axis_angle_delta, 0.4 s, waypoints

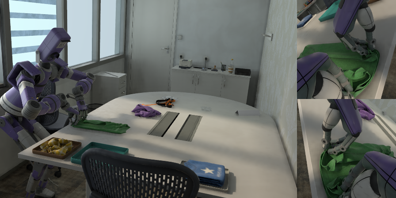R 350 -37 21, -1 -2 -100, 74 67 -2, 2, tips 15 38 126, 21 56 126, 4 53 127, -13 47 121. L 353 77 21, -2 2 -100, -75 67 2, 0, tips 16 -42 125, 21 -57 125, 4 -53 126, -12 -49 122. Base. Camera 1343 -1915 782, -22 94 -26, 97 24 6

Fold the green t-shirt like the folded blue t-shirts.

right position: 3.3 -0.3 4.3; rotation: -0.68 0.73 -0.09 5.4; gripper: 0.0; thumb: 0.3 2.8 -1.1; index: -0.2 -1.7 -0.6; middle: 0.1 -0.9 -0.5; ring: 0.0 0.1 0.0
left position: 3.1 0.2 4.4; rotation: 0.67 0.73 0.10 4.9; thumb: 0.2 -2.4 -1.0; index: -0.1 1.1 -0.4; middle: 0.0 1.0 -0.4; ring: 0.0 0.0 0.0
base: 0.0 0.0 0.0
